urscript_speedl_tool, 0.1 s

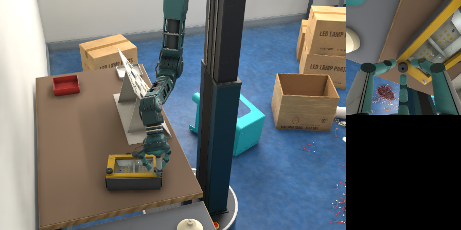R -57 1018 1082, 1 100 1, -22 -1 98, 40, tips 0 -28 153, 24 14 153, -24 14 153. Base. Camera 1117, 0 58 81, 100 0 0

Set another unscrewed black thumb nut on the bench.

speedl(in_tool([0.000, 0.000, 0.000, 0.00, 0.00, 0.00]), a=5)
rq_move(186)
set_thumb([0.000, 0.000, 0.000])
set_index([0.000, 0.000, 0.000])
set_middle([0.000, 0.000, 0.000])
set_base([0.000, 0.000, 0.00])
